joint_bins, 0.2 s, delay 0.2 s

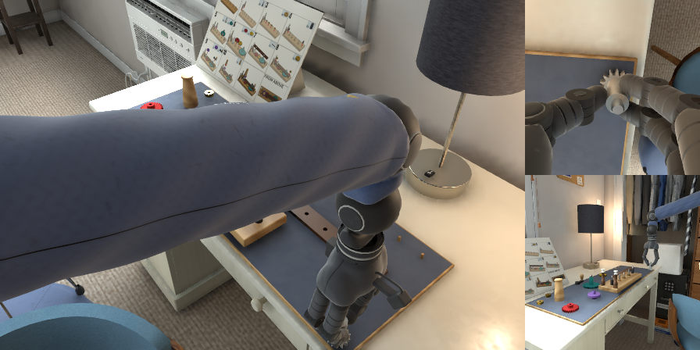R joints 104 70 -123 92 -70 4 -81, 682 -665 60, 0 0 -100, -98 -20 0, 10, tips 0 -16 177, 15 15 178, -15 18 178. Torso joints 706. Base. Camera 402 -949 701, 33 67 -66, 89 -45 -1

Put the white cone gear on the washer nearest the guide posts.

133 128 126 129 125 129 128 0 128 128 128 128 128 128 128 128 128 127 128 128 128
